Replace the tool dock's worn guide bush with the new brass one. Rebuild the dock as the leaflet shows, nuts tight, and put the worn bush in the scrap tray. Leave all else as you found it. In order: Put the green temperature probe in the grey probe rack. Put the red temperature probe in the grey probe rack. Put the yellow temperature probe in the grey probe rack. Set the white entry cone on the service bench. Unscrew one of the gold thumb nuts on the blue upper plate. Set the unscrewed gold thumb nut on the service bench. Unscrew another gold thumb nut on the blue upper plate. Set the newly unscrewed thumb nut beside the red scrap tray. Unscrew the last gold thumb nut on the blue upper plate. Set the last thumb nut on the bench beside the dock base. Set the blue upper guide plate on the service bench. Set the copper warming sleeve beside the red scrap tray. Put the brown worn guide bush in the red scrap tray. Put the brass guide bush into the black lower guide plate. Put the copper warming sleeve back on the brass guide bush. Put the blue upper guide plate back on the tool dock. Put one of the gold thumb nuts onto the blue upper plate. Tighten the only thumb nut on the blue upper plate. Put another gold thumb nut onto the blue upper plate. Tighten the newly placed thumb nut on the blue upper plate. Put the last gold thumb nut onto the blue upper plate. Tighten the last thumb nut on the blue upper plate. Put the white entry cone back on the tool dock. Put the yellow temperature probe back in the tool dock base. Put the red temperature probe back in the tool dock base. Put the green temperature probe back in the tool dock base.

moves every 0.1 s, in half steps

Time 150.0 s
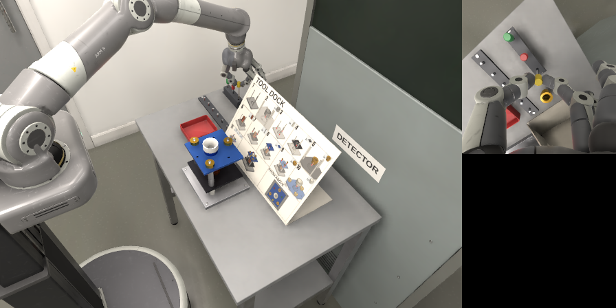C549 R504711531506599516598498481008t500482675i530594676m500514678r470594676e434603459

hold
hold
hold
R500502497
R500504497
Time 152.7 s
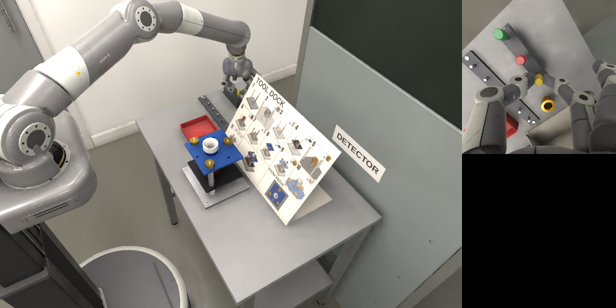C549 R504721531505599516598498481011t500481675i530594676m500516678r470594676e435610459

R500492500t500496499m500503499
R500488500t500492500i500509496m500509499r500509496
R499478499t500483500i500516492m500517499r500517491
R500464497t500480500i500521488m500521500r500517491
R501444499t500485500i500519487r500516490e490468501
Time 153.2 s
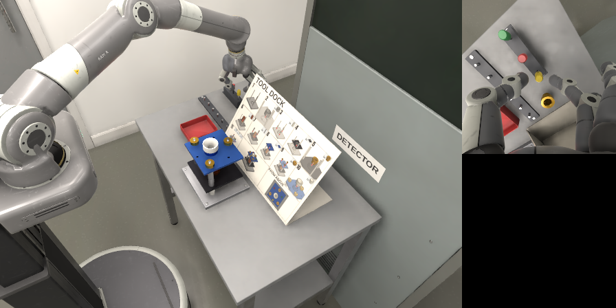C549 R504716531506598516598498481040t500467676i530608669m500531678r470608669e434606459

R500426497499502501500i500514490r500515489
R500404494499506501500i500510492r500512491
R500386489499512501500
R502378482499520501500r500503497
R502380476499528501500i500502499r500502498
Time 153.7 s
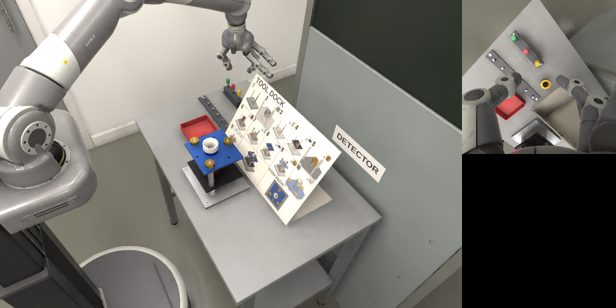C549 R504692529506599516597498474057t500459675i530623658m500539678r470623659e429589457

R502384465497540503500r500503497
R501390452494552503500r500504496
R501402436494568503500
R499416424496580504500r500504496e452454493
R495440416497586506500r500503497
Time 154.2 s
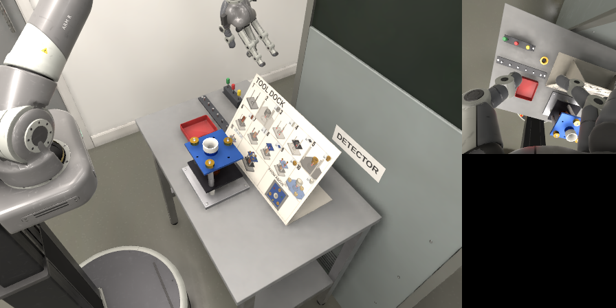C549 R505661514511599509567499425057t500459675i530625657m500539678r470621660e418572452

R494462412496590507500
R490480408496592507500
R486492406497590506500r500503497
R480506403497590506500
R477516403497590506500
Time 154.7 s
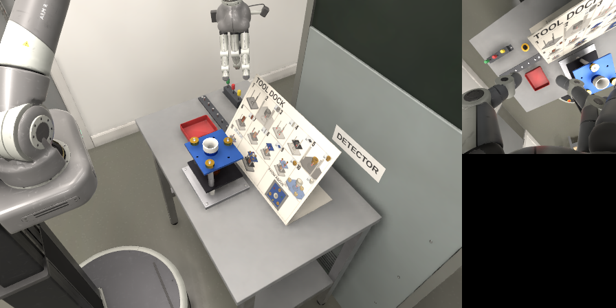C549 R501656488509600499487501401057t500459675i530625657m500539678r470620661e406565451

R475526400500590506500r500503497
R471534396500590506500e464510514
R466540394501590504500r500503497
R462546396501588504500r500503497
R461554397501584504500r500506494
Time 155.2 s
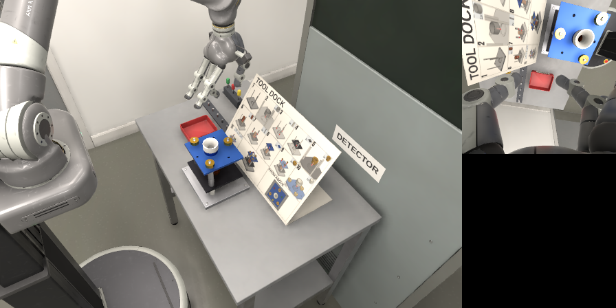C549 R492665460502600497416500445057t500459675i530625657m500539678r470618663e397566454

R461558400503580503500
R460564405501574501500
R460568414501566501500
R470570433500550500500
R480566453500534500500
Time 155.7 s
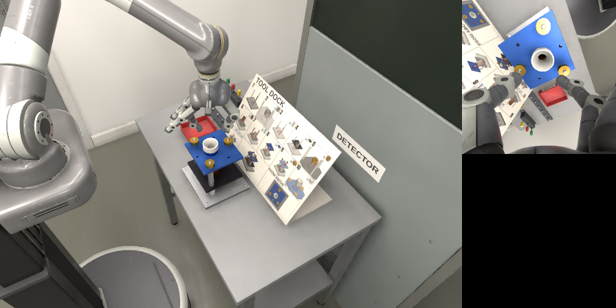C549 R482683436500600500400500508057t500459675i530625657m500539678r470619662e394576461

R489560477500516500500
R496552493500504500500
R500536500
R500522500
R500510500
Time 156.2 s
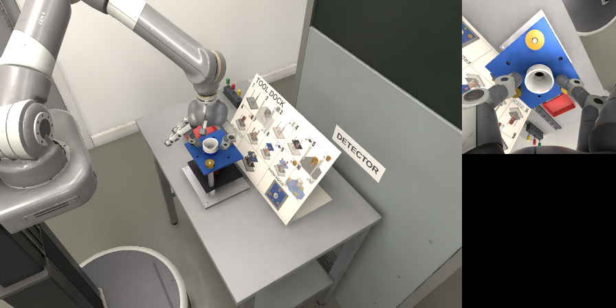C549 R481695433500600500401500516057t500459675i530625657m500539678r470619662e397583464

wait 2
Rt500504500m500496500
hold
Rt500504500m500496500
Rt500504500m500496500
Rt500504500m500496500
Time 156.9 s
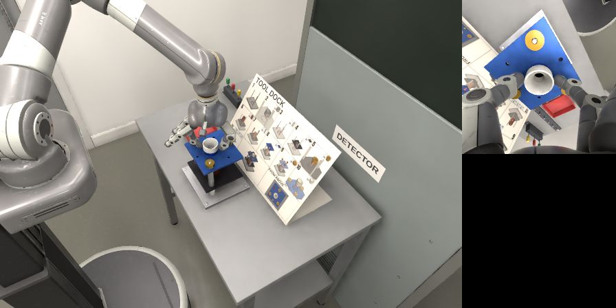C549 R480696433500600500401500516048t500463676i530625657m500535678r470619662e397584464

Rt500504500m500496500
Rt500504500m500496500
Rt500504500m500501500
Ri500498501m500494499r500505496
Rt500508498i500494505m500486496r500501499
Rt500512497i500493506m500478494r500497503
R500494500i500492506r500493506
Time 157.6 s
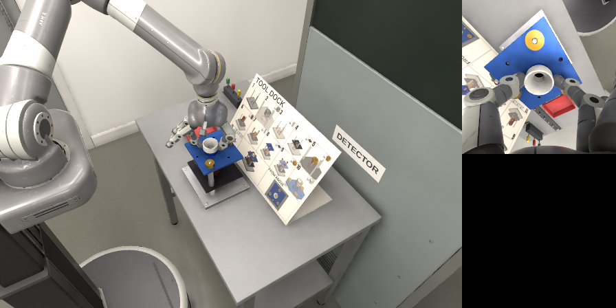C549 R480696433500600500401500516041t500466676i530620661m500531677r470618663e397584464

R500488500t500514496i500492506m500479494r500493506
R500476500i500492506r500493505
R503466497i500492505r500495504
R516460491i500492505r500495503
R535462481500502500500i500492505r500497502
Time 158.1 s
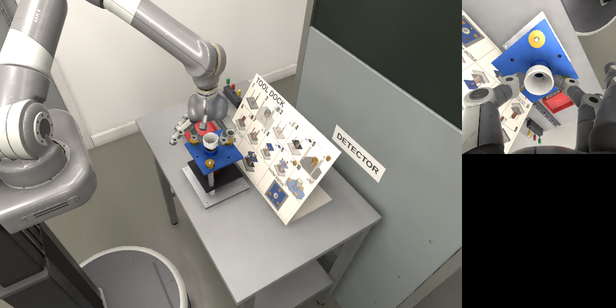C549 R482689433500600500401500516041t500467676i530608669m500531677r470609669e396579462

R566478462500506500500i500492505r500499501
R591496448500506500500i500492505
R600512437500506500500
R598522429500508500500
R591532422500508500500
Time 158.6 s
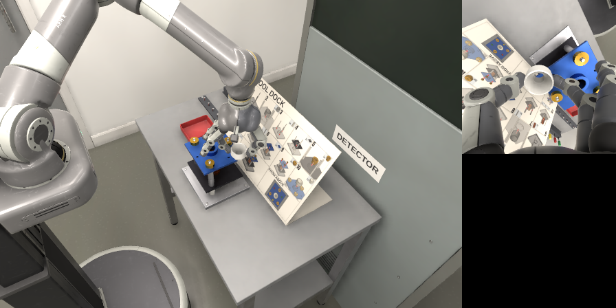C549 R505688418499600500402499522041t500467675i530599675m500531677r470608670e422583457

R586538419501508499500
R578546416500508497500
R569552413500508497500
R562558411500508497500
R555564410500508497500
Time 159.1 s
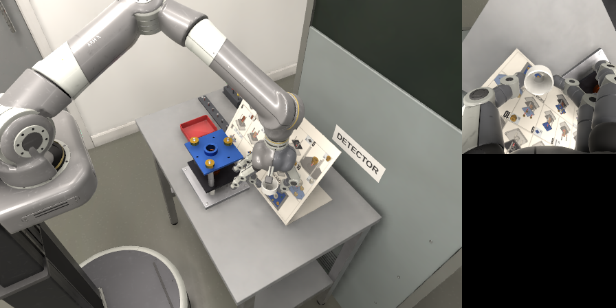C549 R526702395499600500404499529041t500467675i530598675m500531677r470608670e450595444

R545570411500506497500e571562450
R537576413500506497500
R529586423500506497500
R522588436500506497500
R511578459
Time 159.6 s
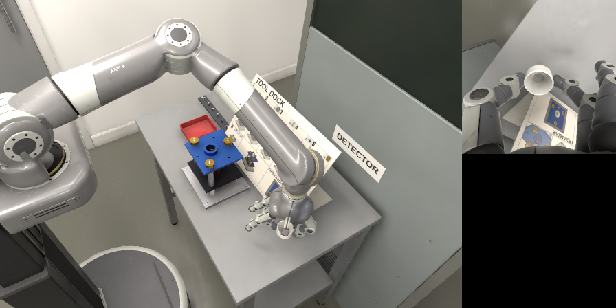C549 R535723373499600501406499535041t500467675i530598675m500531677r470608670e467612429

R503560480
R499540496
R500524500
R500514500
R500508500
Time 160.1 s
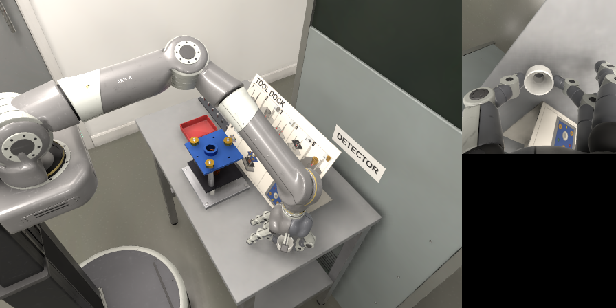C549 R536734370500600500406500535041t500467675i530598675m500531677r470608670e470619426

R499504501
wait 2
Rt500510497m500485496
R500500500t500503499m500495499
Rt500499500m500501500
R500498500t500498500m500502500
R500492500t500497500m500503500
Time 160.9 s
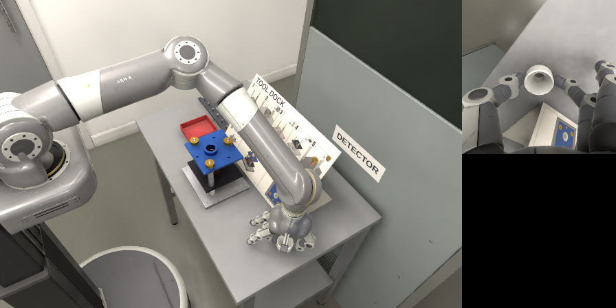C549 R536734370500600500406500535045t500465675i530598675m500533678r470608670e470619427

R500484500t500496500m500504500
R500470500t500494500i500513492m500506500r500508494
R497458503i500516490
R488442511i500516490r500509493
R477428522499502501500i500515489r500510492e471452533
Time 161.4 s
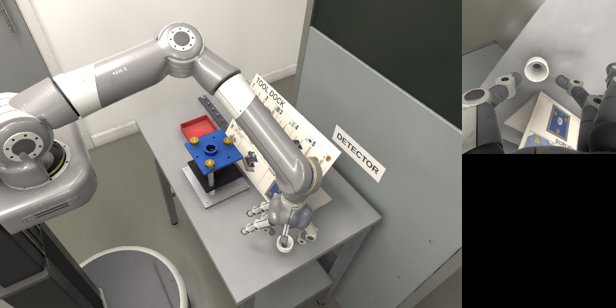C549 R534722371500600500406500535056t500459675i530614666m500539678r470616664e468612429

R456422538i500512491r500509492e455444548
R439422552500504500500e439436558
R430426560i500505496
R427430563500504503500r500502498
R424436566500504503500
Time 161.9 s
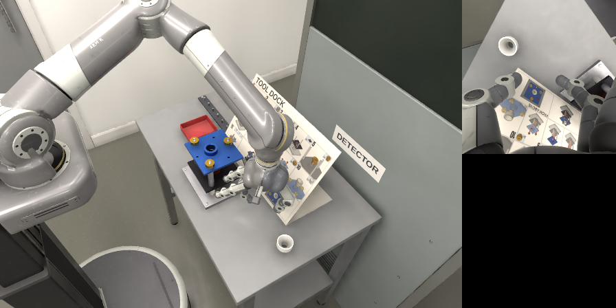C549 R517702386501600500408501538057t500459675i530624657m500539678r470624657e450594444

R422440568500504503500
R417444570500506503500
R416450571
R416458571500504503500
R416464574500504503500
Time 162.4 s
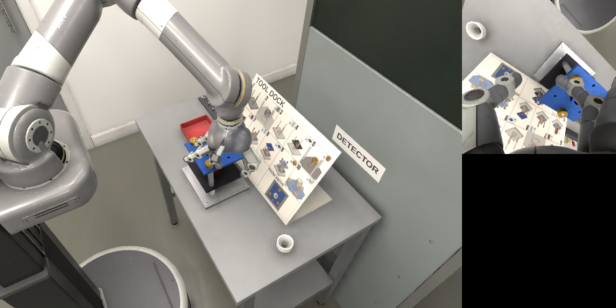C549 R494688406501600500410501543057t500459675i530624658m500539678r470624657e421581456

R419478568500504503500
R427494560500504503500
R452516542500504503500
R475528523
R491528508
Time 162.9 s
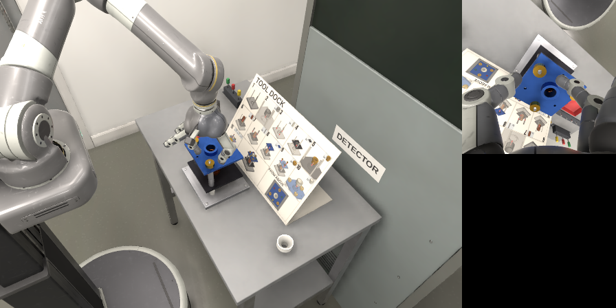C549 R480690418500600500411501545057t500459675i530624658m500539678r470624657e401581462

R499520501
R500512500
R500506500
R500504500
hold
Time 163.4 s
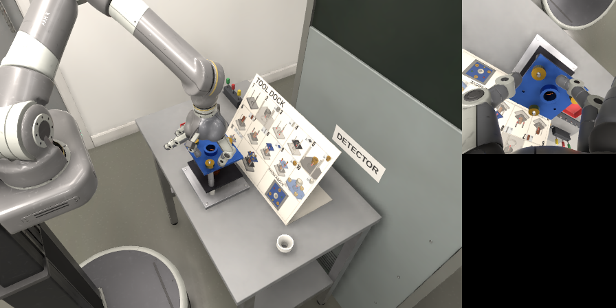C549 R480692418500600500411500545057t500459675i530624658m500539678r470624657e402583463

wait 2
Rt500508500m500492500
R500504500t500501500m500498500
R500508500t500506499i500498501m500491498r500497503
R500512500t500504500i500501499m500496500r500501500
R500516500i500501499
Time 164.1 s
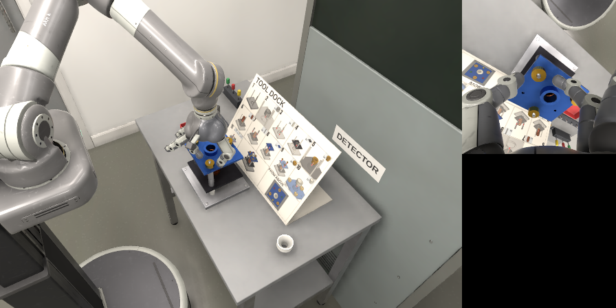C549 R480694418500600500411500545045t500464675i530621660m500532677r470623658e403584463

R500518500t500504501m500497502
R500516500t500504501m500497501
R500512500t500504499i500501499m500493498r500498502
R500508500t500502500i500503498m500499500r500499500
R501506499i500503497
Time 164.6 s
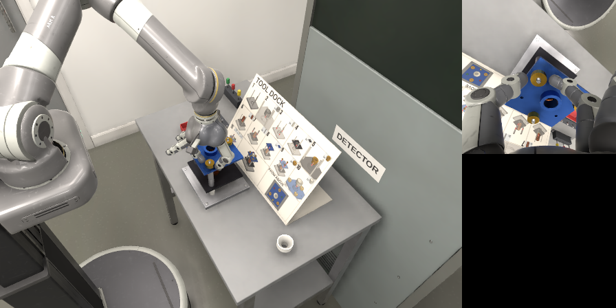C549 R480698418500600500411500545034t500469675i530622659m500527677r470624657e404587464

Rr500501499
Rr500505496
Rr500505496
hold
Rt500504500m500495500
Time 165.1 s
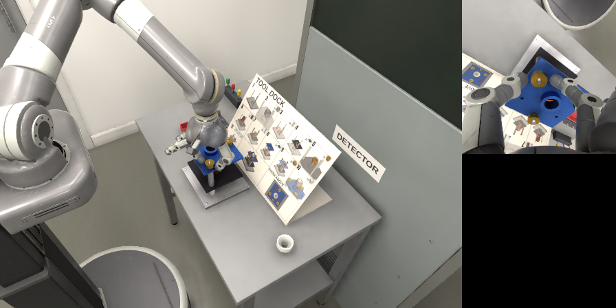C549 R480698418500600500411500545036t500469676i530625657m500529678r470624657e404587464

Rt500505500
Rm500494500r500501499
Rt500505500m500494500
Rt500505500
Rm500499500
Rt500506498i500497502m500488496r500500499
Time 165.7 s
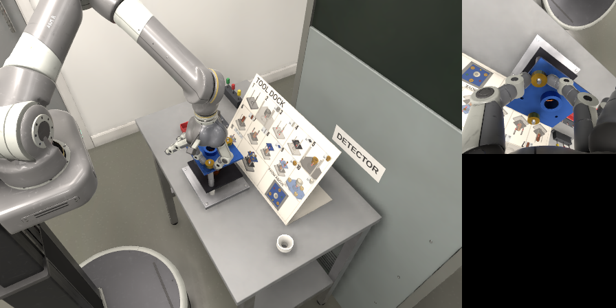C549 R480698418500600500411500545024t500475676i530625656m500523679r470623658e404587464

Rt500514494i500493506m500474489r500497503
Rt500520491i500493506m500466483r500493506
Rt500518493i500492506m500470486r500492506
Rt500518493i500492506r500491507
Ri500492506m500470487r500493505
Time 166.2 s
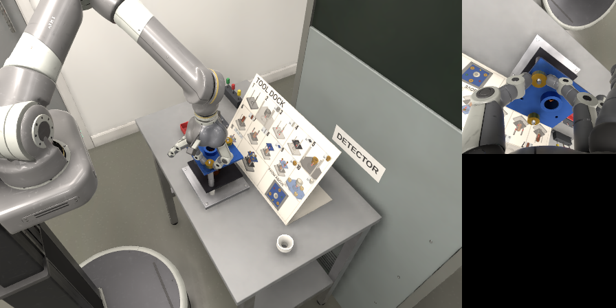C549 R480699418500600500411500545020t500477675i530615664m500520678r470614666e404587464

Ri500492505r500493505
Ri500492505r500496503
Ri500492505m500471487r500497502
Ri500492505r500499500
Ri500492504
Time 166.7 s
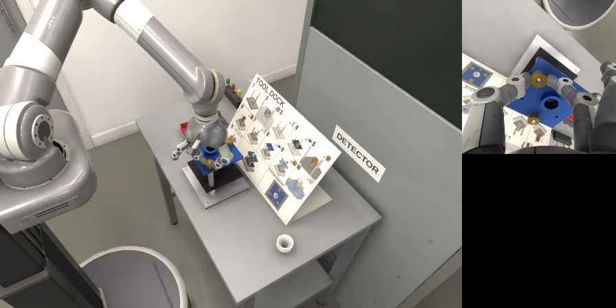C549 R480699418500600500411500545020t500477675i530604672m500520678r470606672e404587464

Ri500493504
hold
Rt500517494i500496502m500472488
hold
Ri500516490r500508495
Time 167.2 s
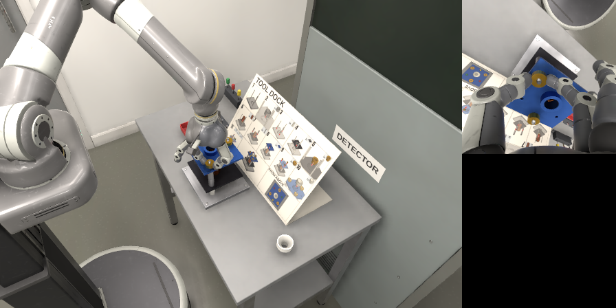C549 R480699418500600500411500545020t500477675i530595676m500520678r470602674e404587464

Ri500520488
Ri500520487r500508495
Ri500517488r500508494
Ri500513490r500508494
Rr500508494
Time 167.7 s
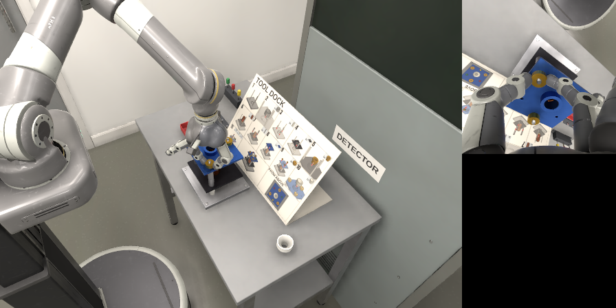C549 R480699418500600500411500545020t500477675i530624657m500520678r470609669e404587464

Ri500503497
Rr500508494
hold
hold
Ri500504496r500508493
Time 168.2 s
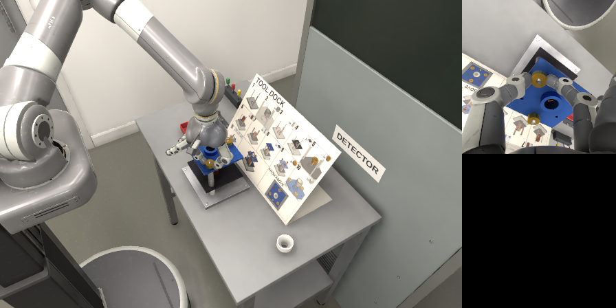C549 R480699418500600500411500545020t500477675i530623659m500520678r470618663e404587464

Ri500504496r500508493
Rr500508493
hold
hold
hold
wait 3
